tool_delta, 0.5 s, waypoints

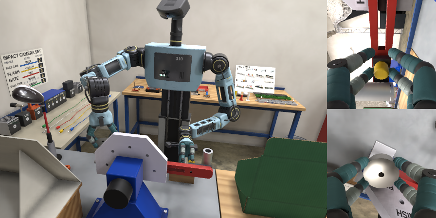R -218 451 708, 0 100 0, 95 0 30, 35, tips 19 -26 131, 19 25 130, -19 27 130, -19 -27 131. L 113 513 678, -6 0 -100, 0 100 0, 19, tips 18 18 131, 19 -17 131, -19 -18 131, -19 18 131. Base. Camera 1513, 2 39 92, 100 -4 0

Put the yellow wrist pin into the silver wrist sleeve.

R500500525499499500485t499509498i501485496m501482494r501518494 L500500495500499500546t500523500i500477500m500478499r500522499 B500500500
